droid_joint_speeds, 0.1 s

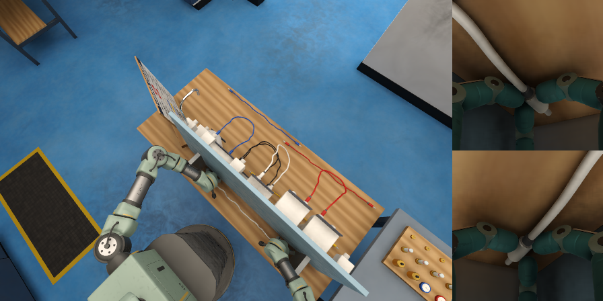R joints 79 39 -122 101 78 -78 103, 475 -290 3, 16 -26 -95, 99 -2 17, 17, tips 0 -18 132, 11 7 133, -16 9 132. L joints 79 34 -122 99 80 -80 104, 483 255 3, 17 26 -95, -99 2 -17, 11, tips 0 17 131, 9 -7 130, -9 -9 130. Torso joints 390. Base. Camera 393 -55 1301, 20 26 -94, 69 -72 -5

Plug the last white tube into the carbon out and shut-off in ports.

[0.17, 0.12, -0.01, 0.28, 0.11, -0.16, 0.11, 0.98, 0.000, 0.051, -0.033, -0.065, -0.034, -0.054, 0.069, -0.030, -0.052, 0.18, 0.07, 0.00, 0.27, 0.14, -0.17, 0.14, 1.00, 0.000, 0.000, 0.013, 0.000, 0.000, 0.000, -0.003, -0.017, 0.021, 0.001, 0.000, 0.000, 0.00]
